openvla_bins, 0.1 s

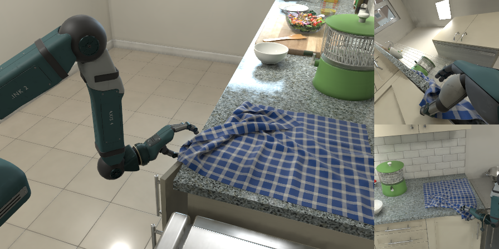R -6 55 1048, 72 22 65, 49 -83 -26, 78, tips 15 1 125, 21 93 126, 4 93 126. Camera 1523, 1 -84 -55

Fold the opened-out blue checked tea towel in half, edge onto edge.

128 125 126 128 128 128 207 128 128 128 128 128 128 128 128 128
